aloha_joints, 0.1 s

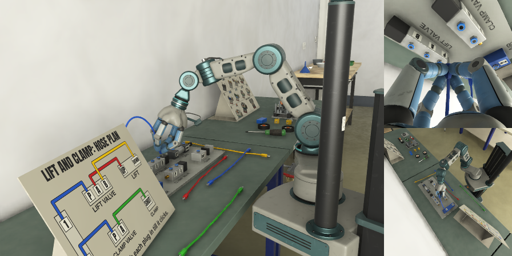R joints 51 -80 26 86 -20 44 -66, 573 198 115, 20 39 -90, -40 87 29, 8, tips 0 -13 156, 14 0 156, 0 14 156, -13 0 156. Torso joints 544. Base. Camera -464 916 521, 74 -62 -26, -65 -76 -3
[0.896, -1.400, 0.457, 1.506, -0.346, 0.766, -1.153, 0.05, 0.000, -0.013, 0.156, 0.014, 0.000, 0.156, 0.000, 0.014, 0.156, -0.013, 0.000, 0.156, 0.544, 0.000, 0.000, 0.000]

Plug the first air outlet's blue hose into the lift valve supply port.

[0.900, -1.332, 0.546, 1.456, -0.483, 0.598, -1.132, 0.00, 0.000, 0.010, 0.141, -0.020, 0.000, 0.131, 0.000, -0.021, 0.131, 0.019, 0.000, 0.132, 0.544, 0.000, 0.000, 0.000]
